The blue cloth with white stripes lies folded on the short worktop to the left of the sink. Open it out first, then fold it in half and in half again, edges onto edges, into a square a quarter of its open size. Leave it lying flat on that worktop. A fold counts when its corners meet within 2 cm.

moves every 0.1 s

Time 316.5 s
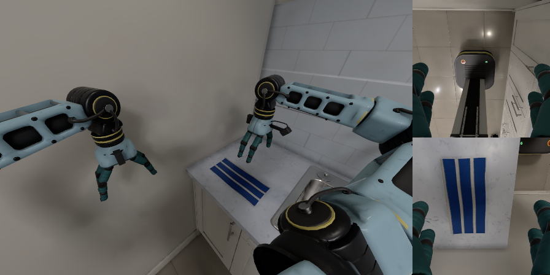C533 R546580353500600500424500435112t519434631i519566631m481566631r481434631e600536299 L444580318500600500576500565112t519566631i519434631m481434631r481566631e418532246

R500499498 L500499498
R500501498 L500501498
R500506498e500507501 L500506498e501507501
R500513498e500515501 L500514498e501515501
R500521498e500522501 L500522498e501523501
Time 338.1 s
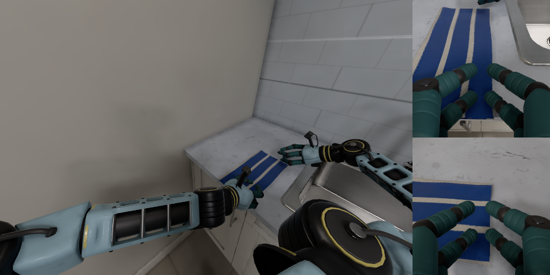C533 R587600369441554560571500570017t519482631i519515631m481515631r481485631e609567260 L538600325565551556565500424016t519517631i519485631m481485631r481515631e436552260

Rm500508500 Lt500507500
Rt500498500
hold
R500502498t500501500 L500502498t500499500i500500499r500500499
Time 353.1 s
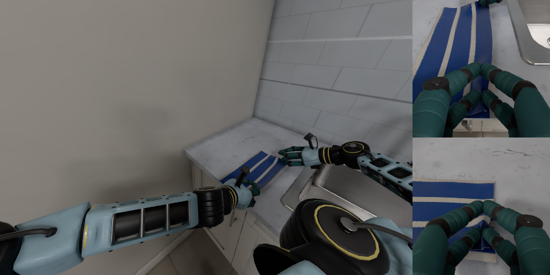C533 R586601368442554560572501569000t519497632i519508633m481509633r481493633e609560259 L537601325565551556565500424000t519504632i519494634m481492633r481507633e436553260

hold
hold
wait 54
R496486503500500499500 L496486502500499500500
R492472507499500498500 L492473506501498500500
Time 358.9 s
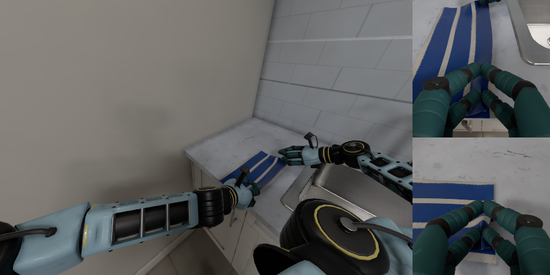C533 R586600368442554560572501569000t519497632i519508633m481509633r481493633e609559259 L537600325565551556565500424000t519504632i519494634m481492633r481507633e435552260

R485461515497500496500 L485463514502496499500
R479458522495500495500 L479460521503495498500
R471459532493500493500 L472460530504493496500e492479493
R464462538492500492500 L466462537505491496500e492485494
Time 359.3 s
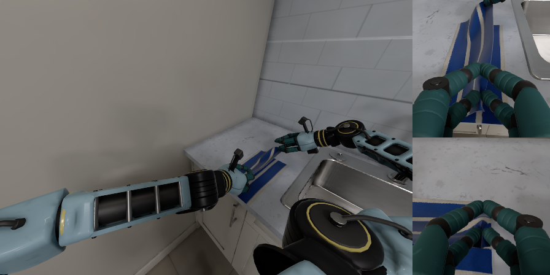C533 R580587375445560557572501569000t519497632i519508633m481509633r481493633e610549266 L531588332563548561569501428000t519504632i519494634m481492633r481507633e433544258

R463471538492500492500 L466470537505491496500e493493496
R466480534494500493500 L468479533505491496500e493500498
R470486530495500494500 L472486529505492497500
R473490528495500495500 L474491526505492497500
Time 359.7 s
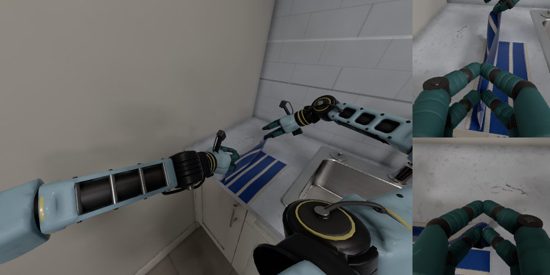C533 R569580386450570551572500570000t519497632i519508633m481509633r481493633e607540282 L520579343558542569576501435000t519504632i519494634m481492633r481507633e431542256

R475497526495501495500 L475498526504493497500
R476505526495501495500 L476506525504493497500
R476511525495501494500 L477512525504494497500
R476516526495500494500 L477515525504493497500
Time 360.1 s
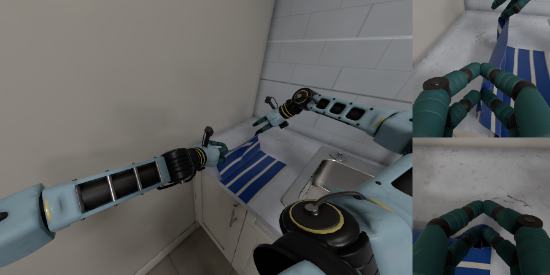C533 R561581395455576546572501569000t519497632i519508633m481509633r481493633e603539295 L512580353554537575581501441000t519504632i519494634m481492633r481507633e429548257

R472524529495500493500 L473524528504492497500
R469534533494500493500 L469534532505491497500
R467542535493500493500 L468542533505491497500
R469545534494501493500 L470545532505492497500
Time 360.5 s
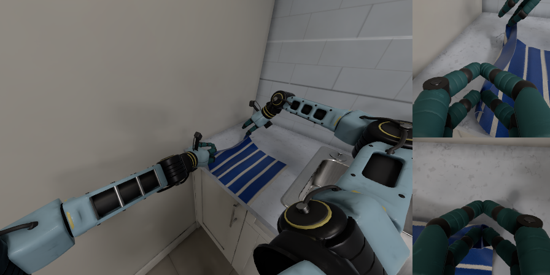C533 R551590406461583540572501570000t519497632i519508633m481509633r481493633e596546311 L503590363548532582586501449000t519504632i519494634m481492633r481507633e430561258

R474543528495501494500 L474543527504493497500
R480537522496501495500 L480538520503494497500
R487525512 L487525511502495498500e515531497
R493512505 L494513504
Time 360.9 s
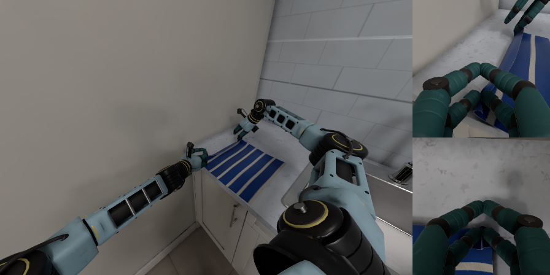C533 R544604414466587534572501569000t519497632i519508633m481509633r481493633e587562322 L496602371544527586589500455000t519504632i519494634m481492633r481507633e435574257

R497503500 L497504500
R499499499501500499500
L500499498501500500500
hold
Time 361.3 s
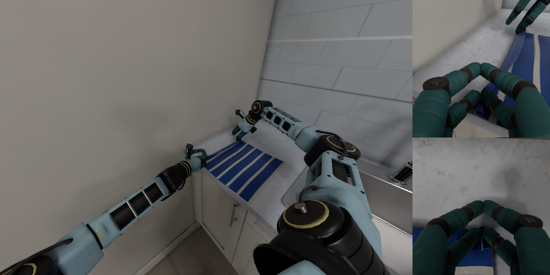C533 R543605415467588535572500569000t519497632i519508633m481509633r481493633e585563323 L495604372543527586590500456000t519504632i519494634m481492633r481507633e436576257

hold
hold
hold
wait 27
R499500499495500495500 L499499498
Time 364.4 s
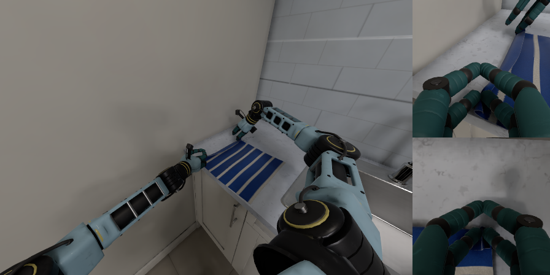C533 R543605415467588535572500569000t519497632i519508633m481509633r481493633e585563323 L495604372543526586590500456000t519504632i519494634m481492633r481507633e436577257

R498501501490500491500 L499499499
R496503502486500487500 L498500500
R494503503485501486500
R494503502485500485500 L499500499
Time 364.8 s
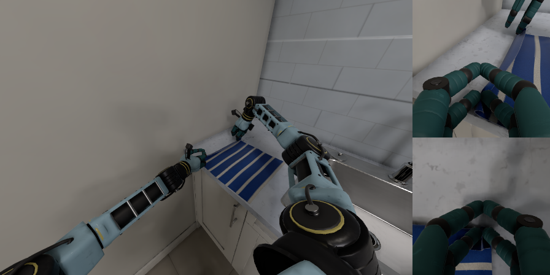C533 R543606416479595521572501569000t519497632i519508633m481509633r481493633e574568330 L494604372543526586590500456000t519504632i519494634m481492633r481507633e436576257

R494502502485500485500 L499499498
R494502502486500485500 L499500498
R494501501488500486500 L498500499
R496499498492500489500e436464510
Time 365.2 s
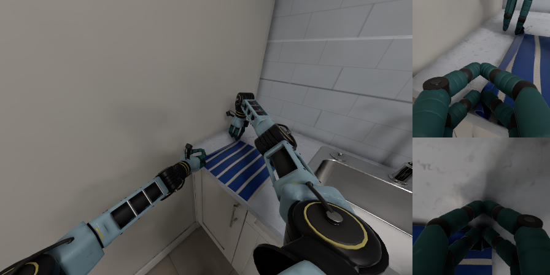C533 R542608418493600505572501569000t519497632i519508633m481509633r481493633e554562337 L494604373543526586590500456000t519504632i519494634m481492633r481507633e436576257

Re459474504
hold
hold
L501499497
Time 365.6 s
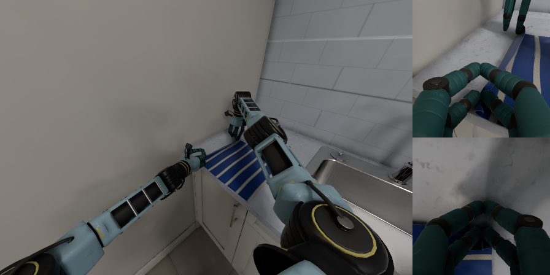C533 R542607417497600503572500569000t519497632i519508633m481509633r481493633e544556338 L494604373543526586590500456000t519504632i519494634m481492633r481507633e437575257

R500499496500500500500
R499499496
hold
hold
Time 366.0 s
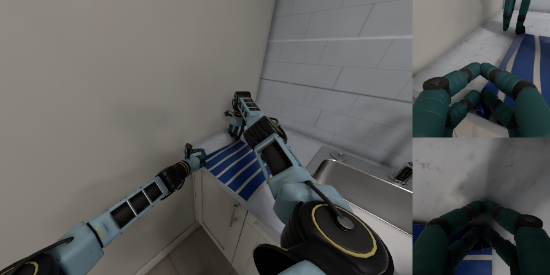C533 R542607417497600503572500569000t519497632i519508633m481509633r481493633e544556338 L494604373543526586590500456000t519504632i519494634m481492633r481507633e437576257

hold
hold
hold
L500499497
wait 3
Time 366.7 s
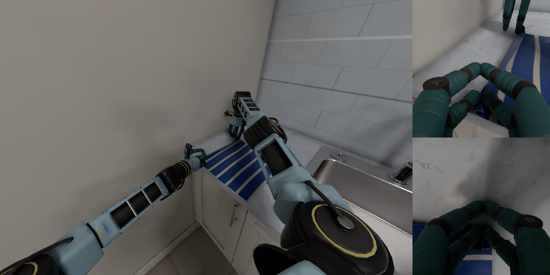C533 R542607417497600503572500569000t519497632i519508633m481509633r481493633e544556338 L494604373543526586590500456000t519504632i519494634m481492633r481507633e436576257

hold
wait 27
R502492496503500503500 L502491495
R505483493506500506500 L504484493500501501500
R508476489508500508500 L506478492e494489501
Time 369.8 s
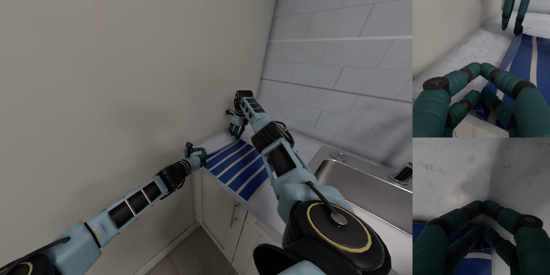C533 R543604417494600507572500569000t519497632i519508633m481509633r481493633e551560338 L495601372543527586589500455000t519504632i519494634m481492633r481507633e436575257

R511471485510500509500 L508474490499502501500e493485502
R515465479512500512500 L513467484499503501500e490480501
R521460474514500514500 L518462478498505501500e488473501
R524461471514500514500 L521464474498506501500
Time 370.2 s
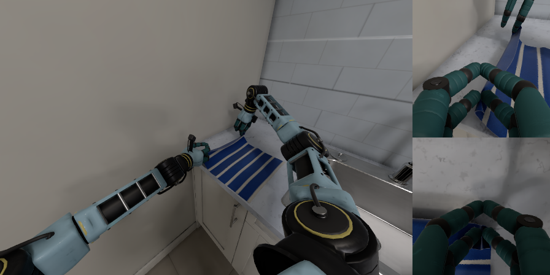C533 R547594412481596521573499569000t519497632i519508633m481509633r481493633e573565331 L499591367546529584588501452000t519504632i519494634m481492633r481507633e432570257

R524466471511499512500 L523470473498506501500
R521472472509499510500 L522476474498506501500
R520476474508499509500e541456456 L521479475498506501500
R521481473508499509500e535456453 L522483474498506502500
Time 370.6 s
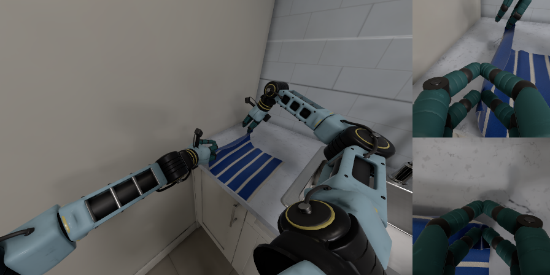C533 R554585404471590532572498569000t519497632i519508633m481509633r481493633e592553317 L506582359551531580584501447000t519504632i519494634m481492633r481507633e428563257

R525485471508500510500 L525486472498507502500
R527488469508500510500 L526488470497507502500
R528490469508500510500 L527490470497507502500
R527497470508500509500 L525497471497507502500
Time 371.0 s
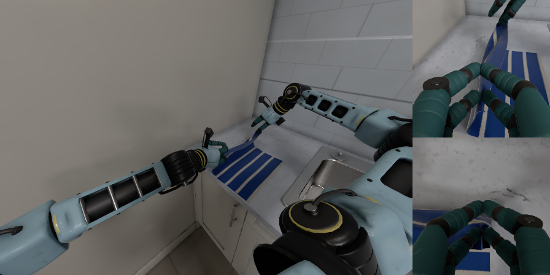C533 R562581395462583540572499569000t519497632i519508633m481509633r481493633e601542301 L515579350556535576580501440000t519504632i519494634m481492633r481507633e427559257

R526503472508500509500 L524503472498506502500
R525508473508500509500 L524508473498506502500
R526512472509500509500 L525512472498506501500
R529520468511500511500 L528520468497508502500
